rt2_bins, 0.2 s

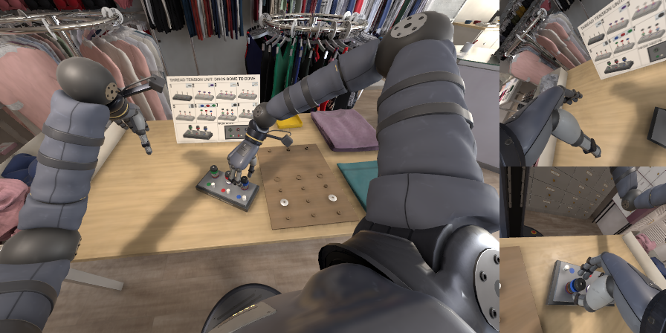R 445 -191 88, 0 0 -100, -27 96 0, 34, tips 15 22 124, 23 71 125, 6 71 125, -10 41 65, -21 40 59. L 609 47 237, 0 0 -100, -100 0 0, 96, tips 15 12 123, 21 -106 124, 4 -106 125, -13 -107 122, -28 -104 102. Base. Camera 120 -38 545, 59 -32 -74, -47 -88 0

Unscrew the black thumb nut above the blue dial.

0 128 128 128 127 129 50 165 128 128 128 128 128 128 128 128 128 128 128 128 128 128 128 128 128 128 128 128 128 0 128 128 128 128 128 128 128 128 128 128 128 128 128 128 128 128 128 128
